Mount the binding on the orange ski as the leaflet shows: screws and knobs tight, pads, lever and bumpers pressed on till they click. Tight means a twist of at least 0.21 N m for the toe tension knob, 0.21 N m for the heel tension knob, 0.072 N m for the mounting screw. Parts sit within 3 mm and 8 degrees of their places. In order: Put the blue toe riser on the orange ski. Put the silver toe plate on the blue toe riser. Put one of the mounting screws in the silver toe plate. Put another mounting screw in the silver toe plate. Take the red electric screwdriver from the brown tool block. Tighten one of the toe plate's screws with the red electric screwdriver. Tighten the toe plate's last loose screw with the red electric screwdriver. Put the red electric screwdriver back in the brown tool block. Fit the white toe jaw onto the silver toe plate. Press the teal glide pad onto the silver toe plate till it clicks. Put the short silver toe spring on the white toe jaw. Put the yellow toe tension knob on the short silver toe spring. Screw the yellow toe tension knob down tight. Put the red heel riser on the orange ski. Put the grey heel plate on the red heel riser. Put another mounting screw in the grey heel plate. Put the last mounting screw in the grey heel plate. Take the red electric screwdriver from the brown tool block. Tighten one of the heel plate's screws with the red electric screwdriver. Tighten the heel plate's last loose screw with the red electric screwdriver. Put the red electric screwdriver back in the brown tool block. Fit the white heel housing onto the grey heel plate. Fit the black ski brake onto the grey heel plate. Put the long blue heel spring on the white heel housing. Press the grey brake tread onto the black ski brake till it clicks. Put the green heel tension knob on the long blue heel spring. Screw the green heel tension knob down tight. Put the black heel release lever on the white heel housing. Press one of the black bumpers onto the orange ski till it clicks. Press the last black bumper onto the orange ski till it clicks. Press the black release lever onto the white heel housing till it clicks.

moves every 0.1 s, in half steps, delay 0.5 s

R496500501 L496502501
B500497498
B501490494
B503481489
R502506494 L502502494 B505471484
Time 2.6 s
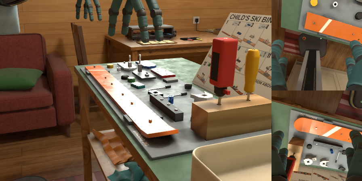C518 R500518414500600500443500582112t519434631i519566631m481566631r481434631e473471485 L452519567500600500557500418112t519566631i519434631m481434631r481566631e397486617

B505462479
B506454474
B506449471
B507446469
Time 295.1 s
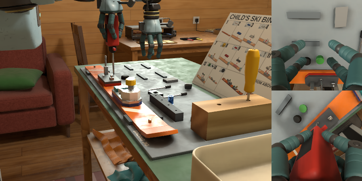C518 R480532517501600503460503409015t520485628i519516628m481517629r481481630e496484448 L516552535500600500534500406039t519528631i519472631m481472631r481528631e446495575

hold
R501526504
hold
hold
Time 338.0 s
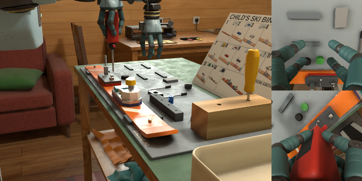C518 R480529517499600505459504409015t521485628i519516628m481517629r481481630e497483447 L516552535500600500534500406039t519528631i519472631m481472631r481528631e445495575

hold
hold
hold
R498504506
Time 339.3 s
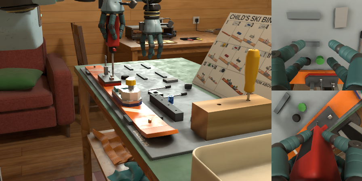C518 R480533517497600502459501409015t521485628i519516628m481517629r481481630e496485448 L516552535500600500534500406039t519528631i519472631m481472631r481528631e445495575

hold
hold
hold
hold
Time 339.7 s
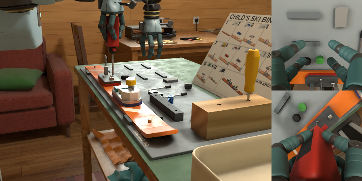C518 R480533517497600502459501409015t521485628i519516628m481517629r481481630e496485448 L516552535500600500534500406039t519528631i519472631m481472631r481528631e445495575

hold
hold
hold
hold
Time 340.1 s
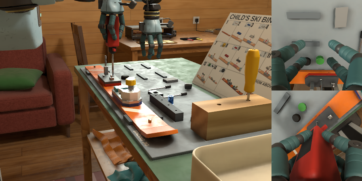C518 R480533517497600502460501409015t521485628i519516628m481517629r481481630e496485448 L516553535500600500534500406039t519528631i519472631m481472631r481528631e446495575

hold
R500506506500494500500
R500504506500486500500
R500504506500486500500
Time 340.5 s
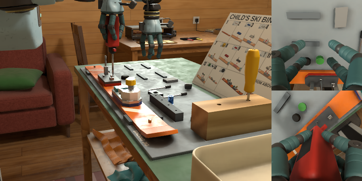C518 R480533517497600502461501408015t520485628i519516628m481518629r481481630e496485448 L516552535500600500534500406039t519528631i519472631m481472631r481528631e445495575

R500502506
R499494504
R497484503
R491478501500502500500
R484476499500504500500
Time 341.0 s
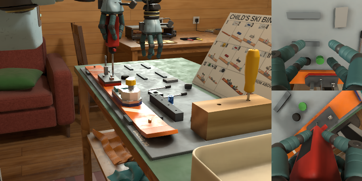C518 R480533517497600502465501406015t521485628i519516628m481517629r481481630e496485448 L516553535500600500534500406039t519528631i519472631m481472631r481528631e445495575

R471480493500508500500
R459488490499512502500
R457494489498512501500
R461500490498512501500
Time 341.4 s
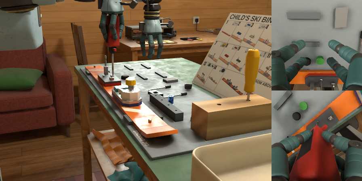C518 R480532517497600502467501405015t521485628i519516628m481517629r481481630e496485448 L516553535500600500534500406039t519528631i519472631m481472631r481528631e445495575

R472502496
R484502499500504500500
hold
hold
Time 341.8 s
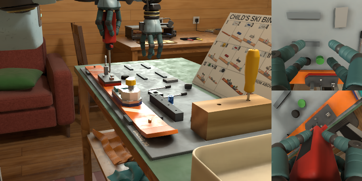C518 R477529516497600503464501407015t521485628i519516628m481517629r481481630e496483448 L516552535500600500534500406039t519528631i519472631m481472631r481528631e445495575

hold
hold
R499504504
R499510504
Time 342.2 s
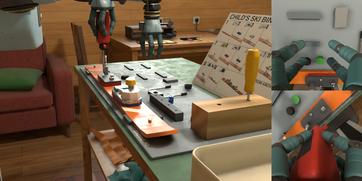C518 R472529514497600502460501409015t521485628i519516628m481517629r481481630e496483448 L516552535500600500534500406039t519528631i519472631m481472631r481528631e445495575

R499514504
R499514504
R499514504
R499514504
hold
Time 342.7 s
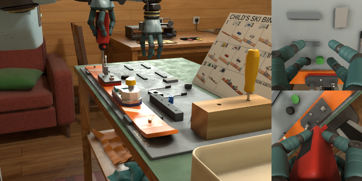C518 R472530514497600502459501409015t521485628i519516628m481517629r481481630e496483448 L516553535500600500534500406039t519528631i519472631m481472631r481528631e445495575

R498512506
hold
hold
hold
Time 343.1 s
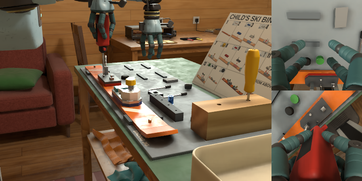C518 R472532514497600502459501409015t521485628i519516628m481517629r481481630e496484448 L516552535500600500534500406039t519528631i519472631m481472631r481528631e445495575

hold
hold
hold
hold
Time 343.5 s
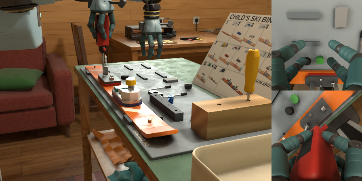C518 R471532514497600502459501409015t521485628i519516628m481517629r481481630e496484448 L516552535500600500534500406039t519528631i519472631m481472631r481528631e446495575

hold
hold
R499510504
hold
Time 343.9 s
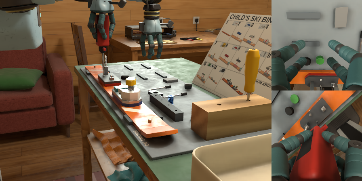C518 R471532514497600502459501409015t521485628i519516628m481517629r481481630e496484448 L516553535500600500534500406039t519528631i519472631m481472631r481528631e446495575

hold
R501510504
hold
hold
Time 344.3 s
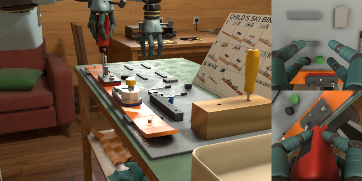C518 R471532514497600502459501409015t521485628i519516628m481517629r481481630e496484448 L516553535500600500534500406039t519528631i519472631m481472631r481528631e446495575

hold
R498510506
hold
hold
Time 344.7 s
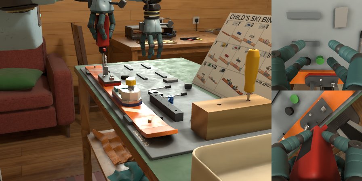C518 R472532514497600502459501409015t521485628i519516628m481517629r481481630e496484448 L516552535500600500534500406039t519528631i519472631m481472631r481528631e446495575

R499510504
hold
hold
hold
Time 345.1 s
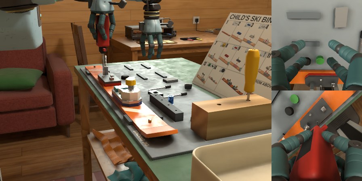C518 R472532514497600502459501409015t521485628i519516628m481517629r481481630e496484448 L516552535500600500534500406039t519528631i519472631m481472631r481528631e445495575

hold
hold
hold
R501510504
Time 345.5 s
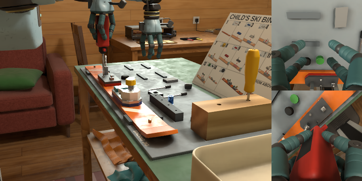C518 R471532514497600502459501409015t521485628i519516628m481517629r481481630e496484448 L516552535500600500534500406039t519528631i519472631m481472631r481528631e446495575

hold
hold
hold
R498510506
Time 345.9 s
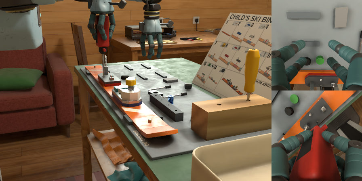C518 R471532514497600502459501409015t521485628i519516628m481517629r481481630e496484448 L516552535500600500534500406039t519528631i519472631m481472631r481528631e446495575

hold
hold
hold
hold
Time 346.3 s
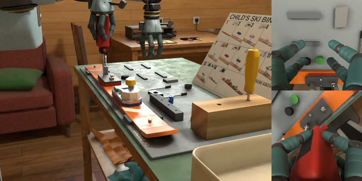C518 R472533514497600502459501409015t521485628i519516628m481517629r481481630e496485448 L516552535500600500534500406039t519528631i519472631m481472631r481528631e445495575

hold
hold
hold
hold
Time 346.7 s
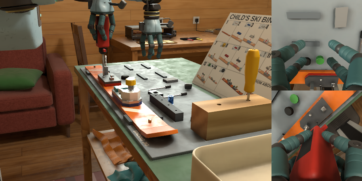C518 R471533514497600502460501409015t521485628i519516628m481517629r481481630e496485448 L516552535500600500534500406039t519528631i519472631m481472631r481528631e446495575

R499510504
hold
hold
hold
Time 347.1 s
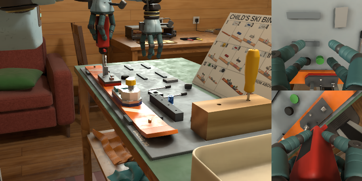C518 R472533514497600502460501408015t521485628i519516628m481517629r481481630e496485448 L516552535500600500534500406039t519528631i519472631m481472631r481528631e446495575

hold
hold
R500506506500494500500
R500504506500486500500
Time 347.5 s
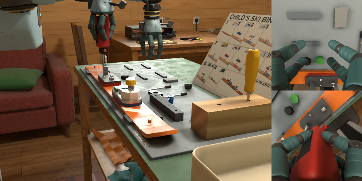C518 R472533514497600502461501408015t520485628i519516628m481517629r481481630e497485448 L516552535500600500534500406039t519528631i519472631m481472631r481528631e445495575

hold
R500502506499492502500
R499492504
R502480501
R513468483500500500500
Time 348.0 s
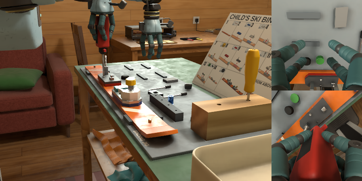C518 R471533514497600502464501407015t521485628i519516628m481517629r481481630e496485448 L516552535500600500534500406039t519528631i519472631m481472631r481528631e445495575

R533460462
R557466430500502500500
R580476403
R594486384498504499500
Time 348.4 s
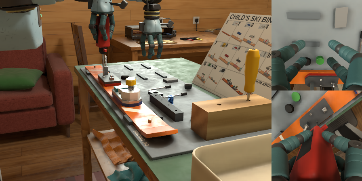C518 R472533514497600502468501405015t521485628i519516628m481517629r481481630e496485448 L516553535500600500534500406039t519528631i519472631m481472631r481528631e445495575

R599488375498504499500
R600490372498504499500
R600490370498504499500
R602490370
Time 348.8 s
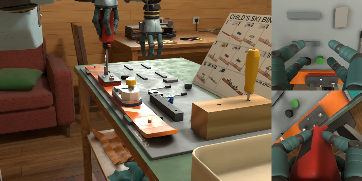C518 R477527507497600503467501406015t521485628i519516628m481517629r481481630e499483442 L516552535500600500534500406039t519528631i519472631m481472631r481528631e445495575

R602490370498504499500
R602490370
R603490368496504499500
R603488368
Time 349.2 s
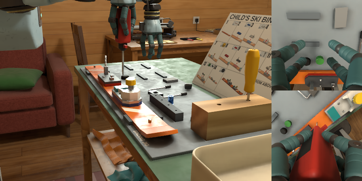C518 R493525488497600503465502406015t521485628i519516628m481517629r481481630e503484421 L516553535500600500534500406039t519528631i519472631m481472631r481528631e445495575

R603488368496504499500
R603488368498504499500
R603490368498504499500
R603490368e451504420
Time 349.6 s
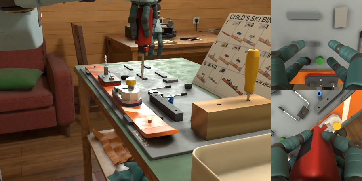C518 R509524467497600503463502407015t521485628i519516628m481517629r481481630e502486400 L516552535500600500534500406039t519528631i519472631m481472631r481528631e445495575

R601490368498504499500
R600488372
R594488378498504499500
R578492396
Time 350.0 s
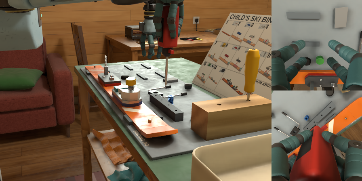C518 R525522447497600503461501408015t521485628i519516628m481517629r481481630e496487386 L516552535500600500534500406039t519528631i519472631m481472631r481528631e445495576

R560494420
R536496450499502498500
hold
hold
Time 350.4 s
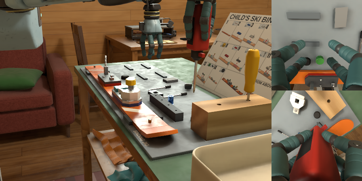C518 R541521427496600503460501408015t521485628i519516628m481517629r481481630e492487378 L516552535500600500534500406039t519528631i519472631m481472631r481528631e445495576

hold
hold
hold
R497506503
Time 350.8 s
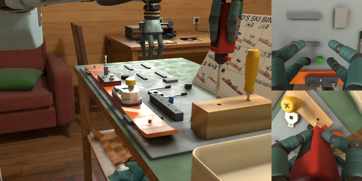C518 R550520414496600503459501409015t521485628i519516628m481517629r481481630e491487376 L516553535500600500534500406039t519528631i519472631m481472631r481528631e445495576

R497516503
R495524503
R495526503500498500500
R495520503
hold
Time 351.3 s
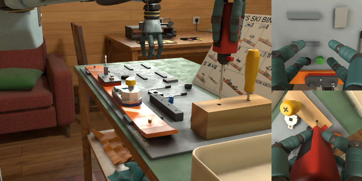C518 R551520413497600502458501409015t521485628i519516628m481517629r481481630e490487376 L516553535500600500534500406039t519528631i519472631m481472631r481528631e445495576

hold
hold
hold
R496514505
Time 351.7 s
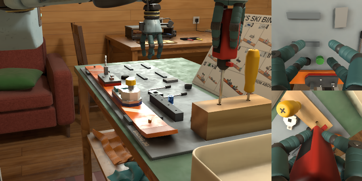C518 R551524413497600502459501409015t521485628i519516628m481517629r481481630e490488375 L516553535500600500534500406039t519528631i519472631m481472631r481528631e445495576

R496532505
R497548503
R495556503
R497554503
R495548503
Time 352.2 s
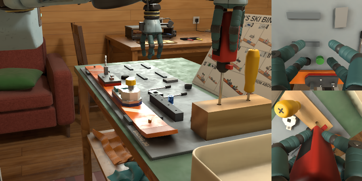C518 R551525413497600502459501409015t521485628i519516628m481517629r481481630e490489375 L516553535500600500534500406039t519528631i519472631m481472631r481528631e445495576

R495536503
R495528503
R497516503
hold
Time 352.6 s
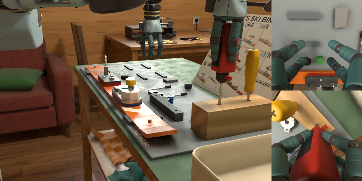C518 R551532413497600502459501409015t521485628i519516628m481517629r481481630e489490374 L516553535500600500534500406039t519528631i519472631m481472631r481528631e445495576

R497502503
hold
hold
hold
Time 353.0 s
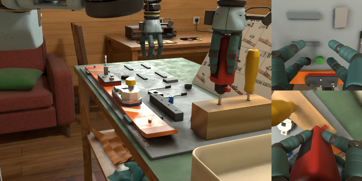C518 R551538413497600502459501409015t521485628i519516628m481517629r481481630e489492373 L516553535500600500534500406039t519528631i519472631m481472631r481528631e445495576

hold
R495498503
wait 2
R495500503t499518492i500471484m500469483r500533483
Rt499506498i500489496m500489496r500512496
Rt500499500i500501500m500501500r500499500
Rt499497500i500503500m500503500r500497500
Rt499495500i500505500m500505500r500495500
Rt499488501i500512501m500512500r500490500
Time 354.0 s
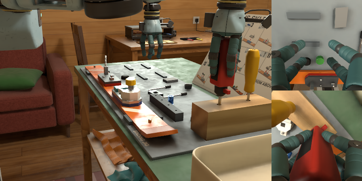C518 R551539413497600502459501409015t521485628i519516628m481517629r481481630e488493373 L516553535500600500534500406039t519528631i519472631m481472631r481528631e445495576

Rt499485502i500514502m500513501r500489500
Rt498488502i500511502m500510501r500492500
Rt498495501i500505501m500504501r500497500
Rt499500501
hold
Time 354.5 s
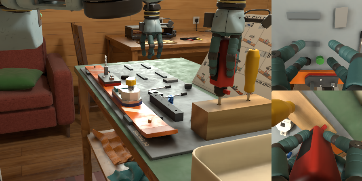C518 R551539413497600502459501409024t521480629i519520629m481521630r481477631e488493373 L516553535500600500534500406039t519528631i519472631m481472631r481528631e445495576

hold
hold
hold
R497496503
